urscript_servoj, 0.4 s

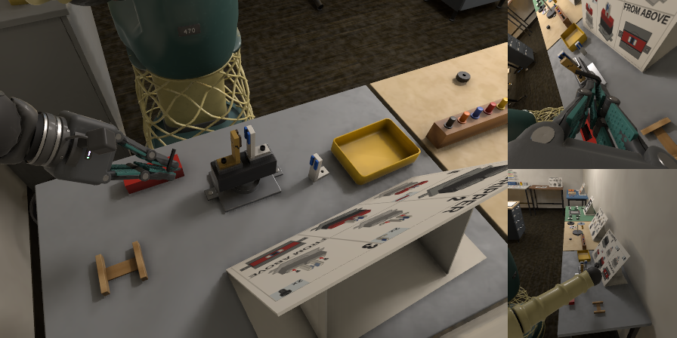R joints 127 50 58 101 -27 -59 -12, 725 -132 166, -7 71 -70, 64 -51 -57, 5. Torso joints 464. Camera 1069 -88 601, -55 17 -81, 30 96 0
servoj([2.2223, 0.8682, 1.0122, 1.7610, -0.4741, -1.0385, -0.2030])
rq_move(244)
set_torso([0.464])

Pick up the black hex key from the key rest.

servoj([2.1874, 0.8678, 1.0898, 1.7804, -0.5177, -1.0368, -0.4092])
rq_move(255)
set_torso([0.463])
